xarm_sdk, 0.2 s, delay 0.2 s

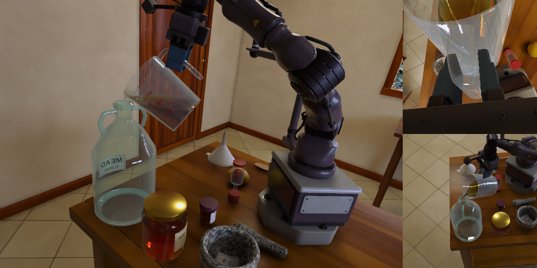R 393 6 436, 21 -7 -97, -29 -96 0, 22. Camera 407 630 532, -13 -91 -39, -99 10 9
arm.set_servo_cartesian([393.2, 5.8, 435.9, 179.9, -12.9, -16.7])
arm.set_gripper_position(198)

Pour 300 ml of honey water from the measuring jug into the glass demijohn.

arm.set_servo_cartesian([393.3, 2.9, 443.1, 179.8, -10.7, -15.3])
arm.set_gripper_position(0)
